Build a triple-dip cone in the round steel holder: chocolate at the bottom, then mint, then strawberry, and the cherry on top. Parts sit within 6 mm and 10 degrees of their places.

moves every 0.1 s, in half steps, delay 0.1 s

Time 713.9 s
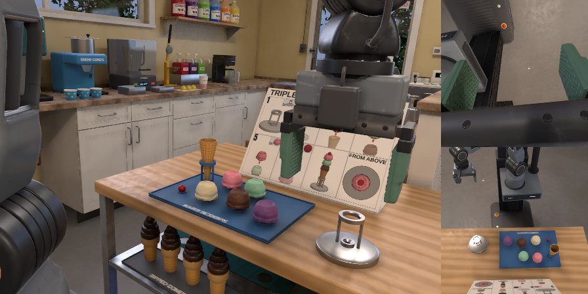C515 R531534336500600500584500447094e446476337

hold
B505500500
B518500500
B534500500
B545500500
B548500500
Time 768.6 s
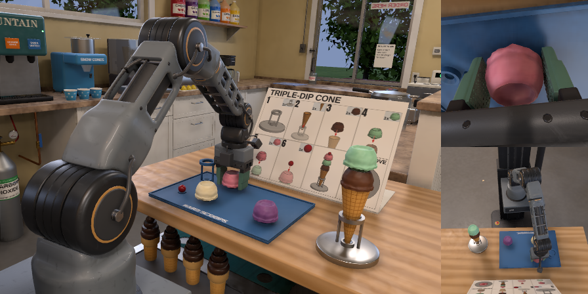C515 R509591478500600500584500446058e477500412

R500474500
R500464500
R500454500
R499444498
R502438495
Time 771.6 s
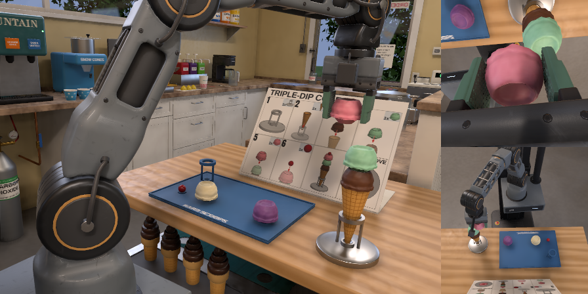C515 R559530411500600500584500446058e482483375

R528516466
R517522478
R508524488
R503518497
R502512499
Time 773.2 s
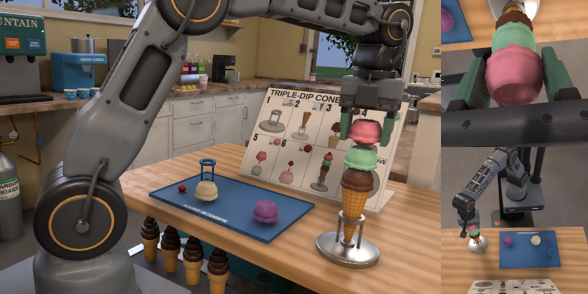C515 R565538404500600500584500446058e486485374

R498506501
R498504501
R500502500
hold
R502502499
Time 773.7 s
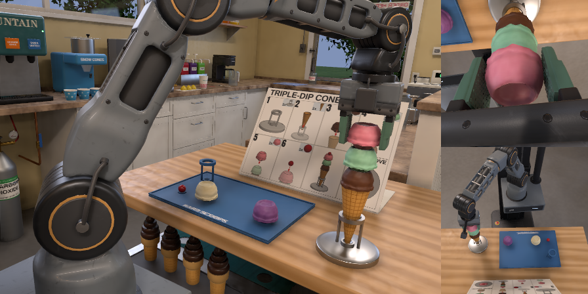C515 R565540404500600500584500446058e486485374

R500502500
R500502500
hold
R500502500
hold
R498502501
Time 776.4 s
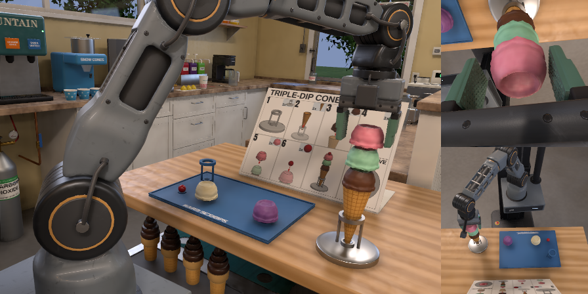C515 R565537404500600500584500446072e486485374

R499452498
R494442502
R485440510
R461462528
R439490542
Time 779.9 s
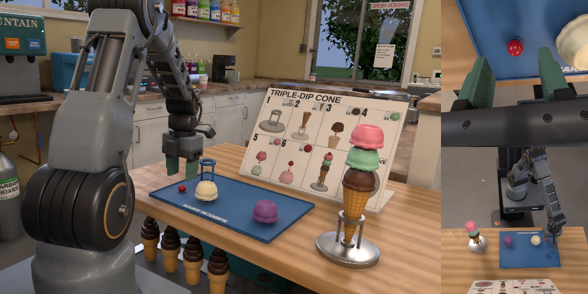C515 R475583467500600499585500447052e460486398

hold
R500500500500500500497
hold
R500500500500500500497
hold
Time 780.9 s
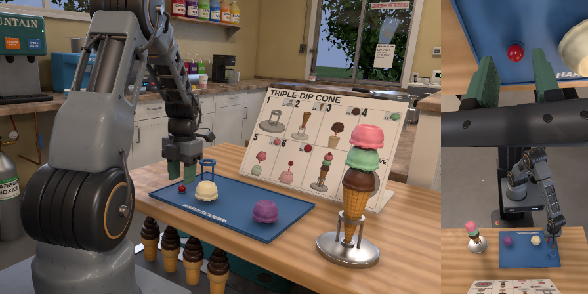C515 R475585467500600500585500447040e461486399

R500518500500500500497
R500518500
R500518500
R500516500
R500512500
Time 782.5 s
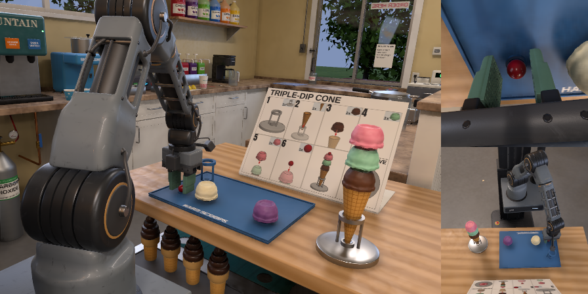C515 R475592467500600500585500447032e461489403

R500500500500500500497
hold
R502500499500500500497
hold
R500500500500500500497
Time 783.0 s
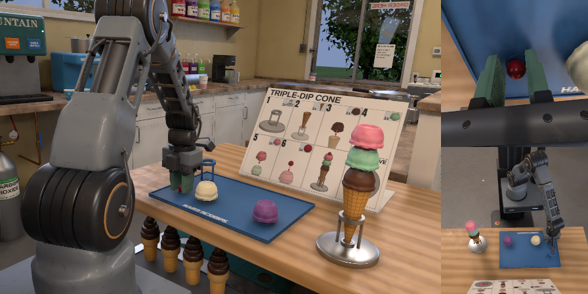C515 R475592467500600500585500447026e461489403

hold
R500500500500500500497
hold
R500500500500500500497
hold
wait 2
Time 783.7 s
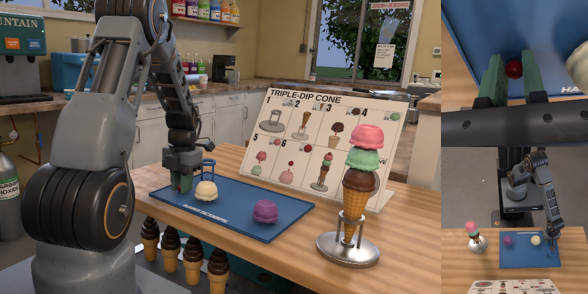C515 R475592467500600500585500447020e461489403

R500494500
R500488500
R500478500
R500470500
R500458500
R500448500
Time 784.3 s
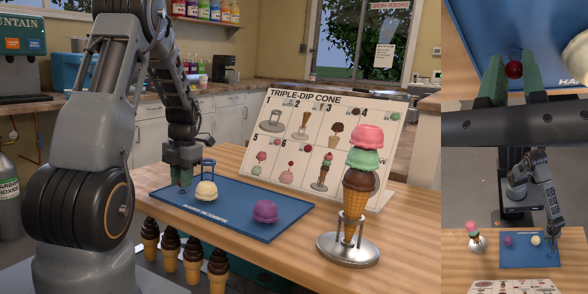C515 R475587467500600500585500447020e461487401

R503436497
R508426493
R521422483
R537426473
R553438465
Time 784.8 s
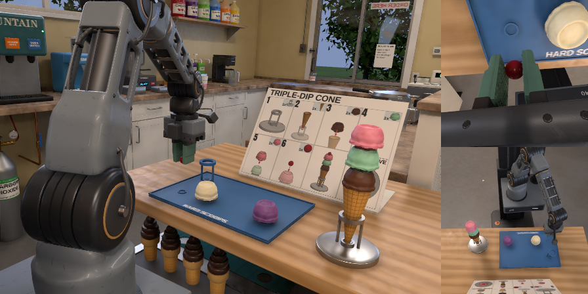C515 R477569466500600500585500447020e460482391

R562450460
R564456459
R564456459
R565456456
R566456454
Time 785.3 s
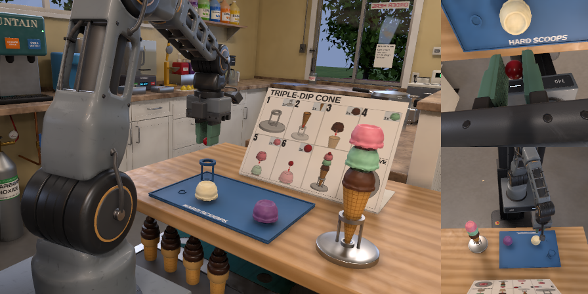C515 R493554455500600500585500447020e461479381

R566454454
R565454456
R565456458
R565456456
R565454456
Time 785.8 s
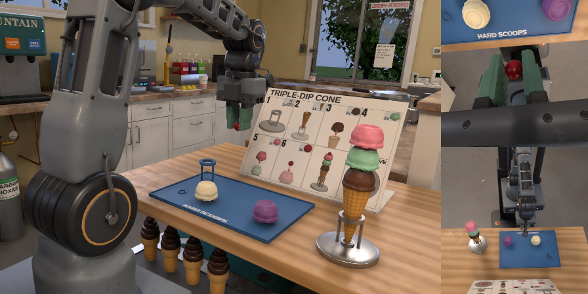C515 R511542442500600500585500447020e462478375

R562452455
R565454456
R567456457
R568458459
R568460459
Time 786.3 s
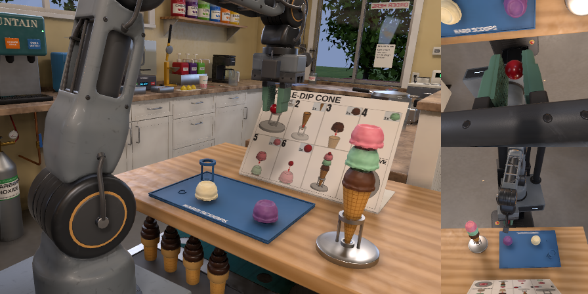C515 R529529430500600500585500447020e466478373

R568466455
R567474451
R568484448
R569492446
R568498448
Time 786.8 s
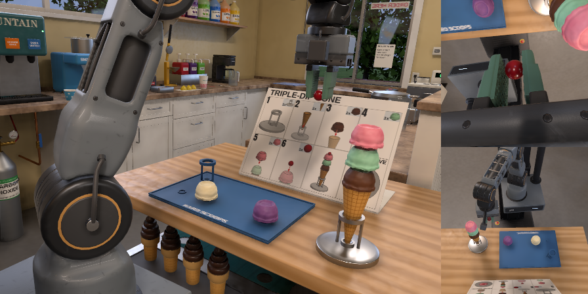C515 R548521417500600500585500447020e476481375

R564502454
R555508464
R545516472
R527522481
R514526491
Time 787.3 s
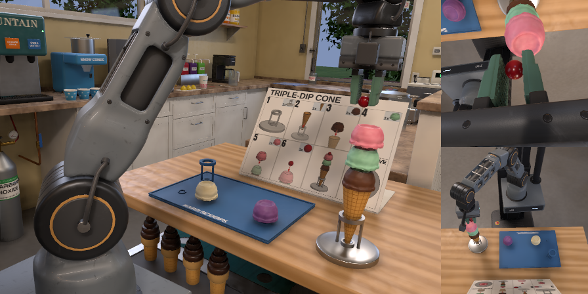C515 R564522406500600500585500447020e487485375

R505522496
R502514499
hold
hold
hold
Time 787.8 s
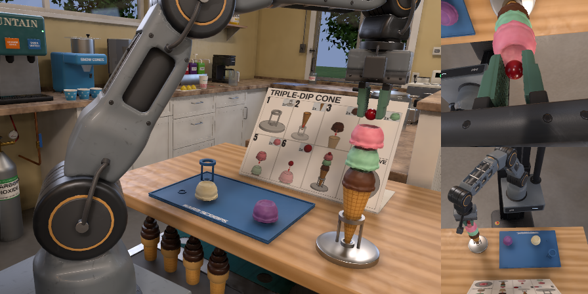C515 R566527404500600500585500447020e488486374

R500502500
R500506500
R498508501
R498508501
R499508498
R501508497
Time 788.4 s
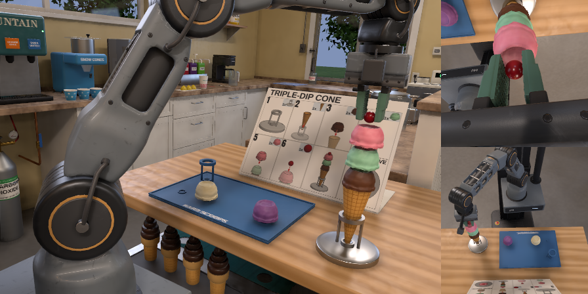C515 R566528404500600500585500447020e487485374

R500506500
R500504500
R500502500
R500502500
hold
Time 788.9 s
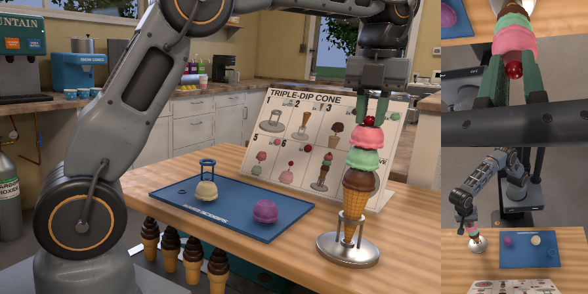C515 R566530404500600500585500447020e487485374

R501502502
hold
R500502500
R500502500
hold
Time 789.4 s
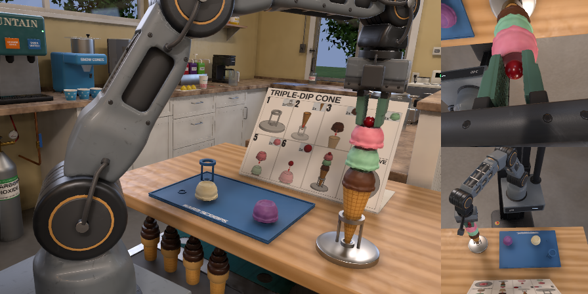C515 R566530404500600500585500447020e487485374

R500502500
hold
R500500500
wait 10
R498502501
hold
R497502499
R497502499
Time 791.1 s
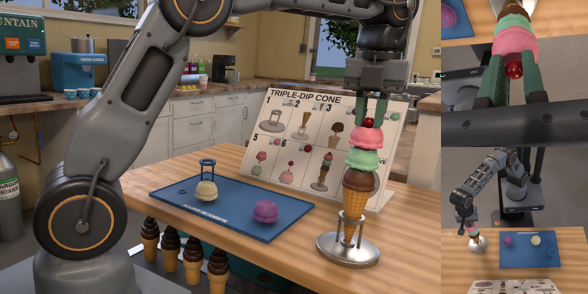C515 R566530404500600500585500447020e487485374

R498500501
R498500501
R498502501
R496502500
hold
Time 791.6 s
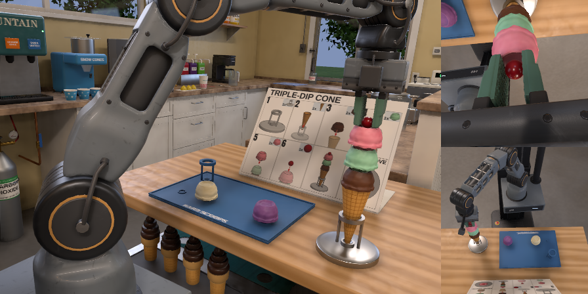C515 R565530404500600500585500447020e486485374

R498500501
hold
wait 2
R498502501
hold
hold
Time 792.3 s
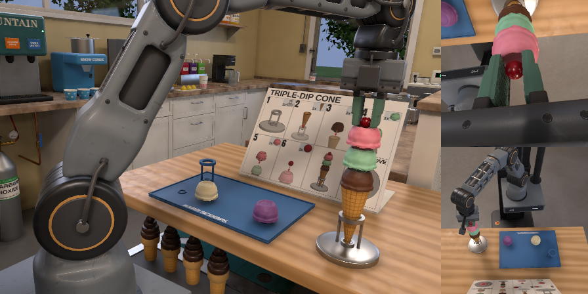C515 R564530404500600500585500447020e486485374

hold
R497500499
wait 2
R498502501
hold
R498500501
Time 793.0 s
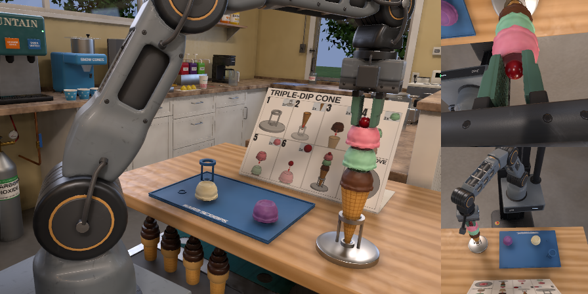C515 R564530404500600500585500447020e485484374

hold
hold
R500500500500500500518
hold
hold
hold
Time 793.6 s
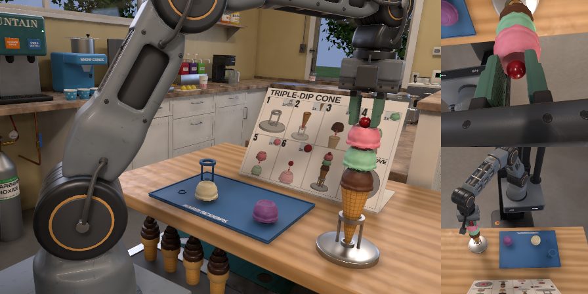C515 R564530404500600500585500447030e485484374

hold
hold
hold
hold
hold
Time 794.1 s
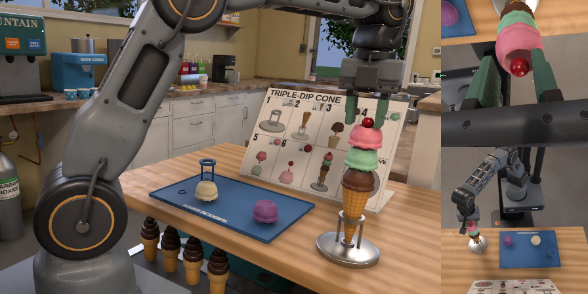C515 R564530404500600500585500447038e485484374

hold
R500498500500500500505
hold
R500496500
R500492500
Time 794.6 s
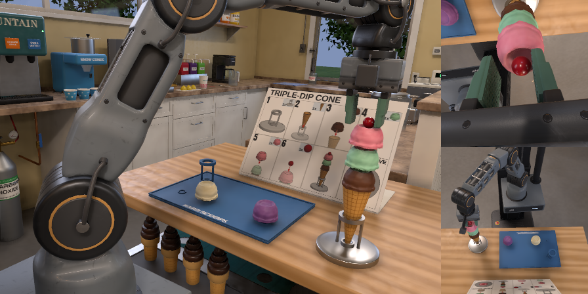C515 R564530404500600500585500447038e485484374

R500488500500500500507
R500484500
R500480500500500500505
R499478498
R499476498500500500506
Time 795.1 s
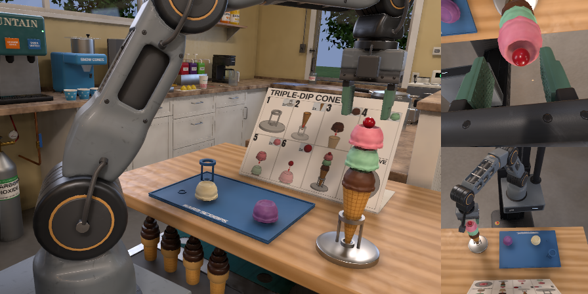C515 R564526404500600500585500447054e485484374

R499478498
R500482500500500500506
R501488502
R501492502
hold
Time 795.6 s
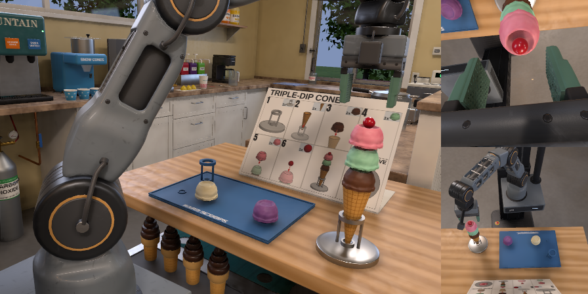C515 R564521404500600500585500447066e486485374

hold
R499496498
R499490496500500500503
R495484491
R489480487500500500506
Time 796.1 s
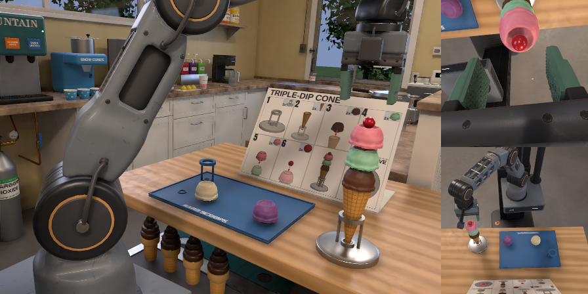C515 R563519404500600500585500447067e486485374

R480482480
R470484473500500500505
R461490466
R455496461500500500505
R450498459
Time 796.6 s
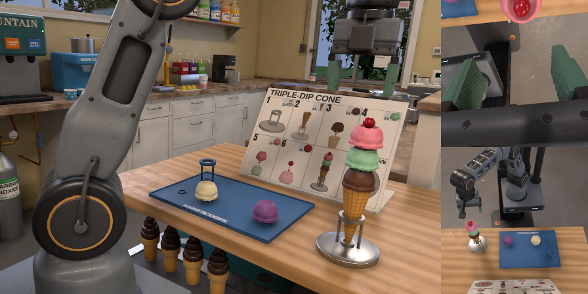C515 R556516397500600500585500447082e478481370

R450498459500500500505
R452500458
R455502459498500501504
R458500462
R461498470
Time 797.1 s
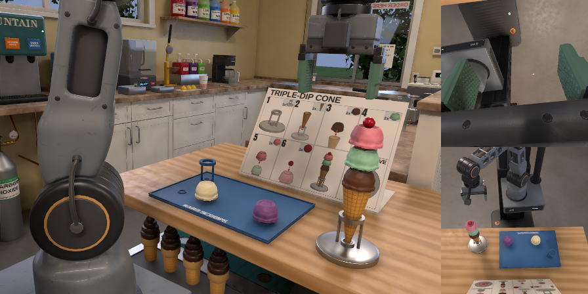C515 R542516385501600500585499447091e462477364

R467498476
R476500481501500502503
R484502487
R490502491
hold
